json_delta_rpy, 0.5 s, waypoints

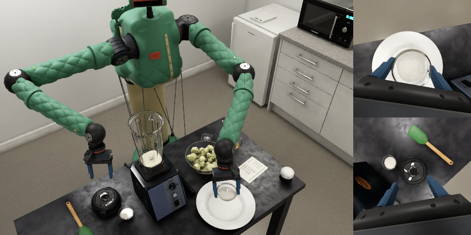R 660 -635 174, 27 -18 -95, -55 -83 0, 75. L 1016 -204 109, 39 -18 -90, -42 -91 0, 90. Camera 1597 -787 1267, -65 39 -66, 54 84 -4

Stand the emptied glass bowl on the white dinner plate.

{"right": {"position": {"x": 14.0, "y": -12.1, "z": -68.9}, "rotation": {"roll": 0.0, "pitch": 0.1, "yaw": 0.0}, "grip": 0.65}, "left": {"position": {"x": -1.0, "y": 1.2, "z": -58.0}, "grip": 0.68}}
